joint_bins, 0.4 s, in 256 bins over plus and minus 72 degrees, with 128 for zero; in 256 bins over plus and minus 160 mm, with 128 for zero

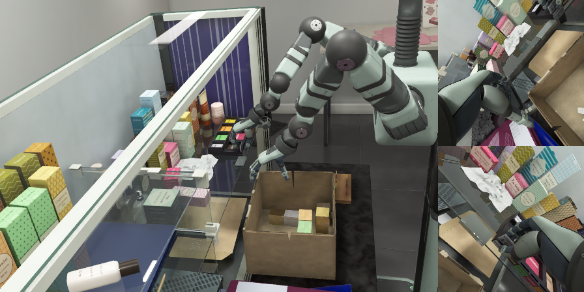R joints 122 0 42 94 38 13 1, 581 -15 338, 9 3 -100, 99 6 9, 19, tips 13 24 104, 17 54 105, 4 56 105, -10 54 102. L joints 153 27 14 138 26 21 -9, 436 226 368, 1 0 -100, -100 -1 -1, 81, tips 13 10 103, 18 -89 104, 3 -89 105, -11 -90 102. Torso joints 823. Base. Camera 221 1354 1093, 27 -84 -46, -96 -25 -11

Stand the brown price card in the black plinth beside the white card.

134 130 130 133 131 126 130 53 128 128 128 128 127 128 128 127 128 128 128 128 128 128 128 128 128 128 128 255 128 128 128 128 128 128 128 128 128 128 128 128 128 128 128 128
